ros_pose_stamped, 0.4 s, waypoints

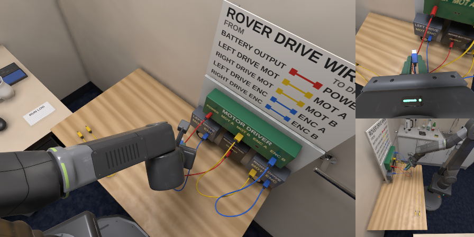R 165 -468 234, 45 -46 -77, -72 -70 -1, 15. Camera -67 -296 843, 45 -30 -84, -47 -88 6
pose: {position: {x: 0.1654, y: -0.4678, z: 0.2341}, orientation: {x: 0.866, y: -0.366, z: 0.315, w: 0.130}}
gripper: {position: 0.0148}

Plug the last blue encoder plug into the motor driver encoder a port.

pose: {position: {x: 0.0499, y: -0.5423, z: 0.2545}, orientation: {x: 0.799, y: -0.497, z: 0.288, w: 0.179}}
gripper: {position: 0.0000}
